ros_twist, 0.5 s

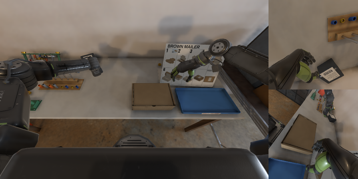R 466 -281 873, -4 -13 -99, 26 96 -14, 60, tips 15 10 125, 22 84 125, 4 85 125, -13 84 121, -27 87 109. L 654 333 796, 85 46 -25, 22 12 97, 33, tips 15 -23 124, 21 -71 125, 4 -71 125, -12 -72 121, -27 -74 109. Base. Head 0 55. Camera 97 4 1297, 57 0 -82, 0 -100 0

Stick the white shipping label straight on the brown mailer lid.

right_twist: {linear: {x: -0.004, y: -0.007, z: 0.000}, angular: {x: 0.01, y: 0.00, z: 0.00}}
right_gripper: {position: 0.060}
right_thumb: {thumb_x: 0.000, thumb_y: 0.000, thumb_z: 0.000}
right_index: {index_x: 0.000, index_y: 0.000, index_z: 0.000}
right_middle: {middle_x: 0.000, middle_y: 0.000, middle_z: 0.000}
right_ring: {ring_x: 0.000, ring_y: 0.000, ring_z: 0.000}
right_little: {little_x: 0.000, little_y: 0.000, little_z: 0.000}
left_twist: {linear: {x: -0.004, y: -0.006, z: 0.006}, angular: {x: 0.01, y: -0.01, z: 0.00}}
left_gripper: {position: 0.034}
left_thumb: {thumb_x: 0.000, thumb_y: 0.000, thumb_z: 0.000}
left_index: {index_x: 0.000, index_y: 0.000, index_z: 0.000}
left_middle: {middle_x: 0.000, middle_y: 0.000, middle_z: 0.000}
left_ring: {ring_x: 0.000, ring_y: 0.000, ring_z: 0.000}
left_little: {little_x: 0.000, little_y: 0.000, little_z: 0.000}
cmd_vel: {linear: {x: 0.019, y: 0.040}, angular: {z: -0.001}}
head: {pan: 0.00, tilt: 0.00}
